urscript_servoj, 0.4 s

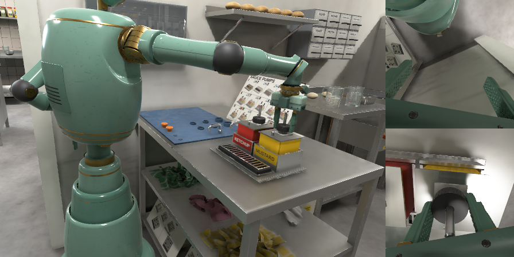R joints 61 85 -61 74 120 -102 -158, 380 -636 995, 0 0 -100, -3 -100 0, 49. L joints -50 -6 7 124 25 -80 45, 70 262 711, 1 2 -100, -53 85 1, 110. Torso joints 371. Base. Camera -521 -974 1271, 72 62 -32, 66 -75 5
servoj([1.0687, 1.4838, -1.0678, 1.2936, 2.0996, -1.7720, -2.7610]) # right
rq_move(141) # right
servoj([-0.8735, -0.1050, 0.1271, 2.1685, 0.4329, -1.4017, 0.7834]) # left
rq_move(0) # left
set_torso([0.371])
set_base([0.000, 0.000, 0.0000])

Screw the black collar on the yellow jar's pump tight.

servoj([1.0669, 1.4839, -1.0681, 1.2935, 2.0988, -1.7697, -2.7611]) # right
rq_move(152) # right
servoj([-0.8736, -0.1054, 0.1267, 2.1687, 0.4321, -1.4016, 0.7835]) # left
set_base([0.000, 0.000, -0.0002])
